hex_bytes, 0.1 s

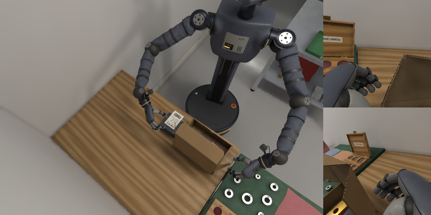R -41 1154 479, 80 56 -21, -25 0 -97, 52, tips 15 13 124, 21 80 125, 4 80 125, -13 81 122, -27 83 109. L 316 1155 231, -61 69 38, 53 0 85, 45, tips 15 -17 124, 21 -77 125, 4 -77 126, -13 -77 121, -27 -79 109. Base. Camera 1386, -4 89 44, 100 5 0

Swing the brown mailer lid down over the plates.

81786580B8288137E67498008008008008008008008008008008008008008008008257D280D800800800899800800800800800800800800800800800800800800800800800800
